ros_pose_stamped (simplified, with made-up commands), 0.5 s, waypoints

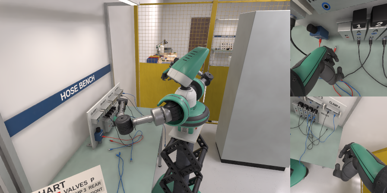R 321 -407 374, -18 15 -97, 98 13 -16, 11, tips 17 29 107, 18 65 108, 7 44 74, -10 41 66, -22 39 59. L 484 142 124, -18 -35 -92, -52 -76 39, 9, tips 17 -30 107, 18 -64 108, 6 -44 74, -10 -40 66, -22 -39 60. Base. Camera -275 1049 886, 46 -79 -40, -87 -50 -1
right_pose: {position: {x: 0.3214, y: -0.4073, z: 0.3740}, orientation: {x: -0.658, y: -0.744, z: 0.005, w: 0.117}}
right_gripper: {position: 0.0106}
right_thumb: {thumb_x: 0.0173, thumb_y: 0.0289, thumb_z: 0.1066}
right_index: {index_x: 0.0177, index_y: 0.0654, index_z: 0.1079}
right_middle: {middle_x: 0.0065, middle_y: 0.0436, middle_z: 0.0742}
right_ring: {ring_x: -0.0099, ring_y: 0.0405, ring_z: 0.0657}
right_little: {little_x: -0.0217, little_y: 0.0395, little_z: 0.0593}
left_pose: {position: {x: 0.4844, y: 0.1417, z: 0.1236}, orientation: {x: 0.937, y: -0.285, z: -0.038, w: 0.199}}
left_gripper: {position: 0.0086}
left_thumb: {thumb_x: 0.0174, thumb_y: -0.0302, thumb_z: 0.1066}
left_index: {index_x: 0.0178, index_y: -0.0640, index_z: 0.1082}
left_middle: {middle_x: 0.0061, middle_y: -0.0436, middle_z: 0.0740}
left_ring: {ring_x: -0.0099, ring_y: -0.0403, ring_z: 0.0662}
left_little: {little_x: -0.0217, little_y: -0.0388, little_z: 0.0598}
base: {forward: 0.0000, left: 0.0000, turn_left: 0.000}

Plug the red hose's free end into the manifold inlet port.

right_pose: {position: {x: 0.2887, y: -0.4757, z: 0.3842}, orientation: {x: -0.543, y: -0.840, z: -0.002, w: 0.006}}
right_gripper: {position: 0.0102}
right_thumb: {thumb_x: 0.0168, thumb_y: 0.0284, thumb_z: 0.1070}
right_index: {index_x: 0.0178, index_y: 0.0651, index_z: 0.1078}
right_middle: {middle_x: 0.0065, middle_y: 0.0436, middle_z: 0.0743}
right_ring: {ring_x: -0.0099, ring_y: 0.0403, ring_z: 0.0649}
right_little: {little_x: -0.0215, little_y: 0.0389, little_z: 0.0584}
left_pose: {position: {x: 0.5249, y: 0.1704, z: 0.0515}, orientation: {x: 0.994, y: -0.064, z: 0.069, w: 0.051}}
left_gripper: {position: 0.0085}
left_thumb: {thumb_x: 0.0174, thumb_y: -0.0300, thumb_z: 0.1067}
left_index: {index_x: 0.0178, index_y: -0.0639, index_z: 0.1082}
left_middle: {middle_x: 0.0057, middle_y: -0.0439, middle_z: 0.0734}
left_ring: {ring_x: -0.0097, ring_y: -0.0402, ring_z: 0.0659}
left_little: {little_x: -0.0211, little_y: -0.0388, little_z: 0.0590}
base: {forward: 0.0001, left: -0.0001, turn_left: 0.000}
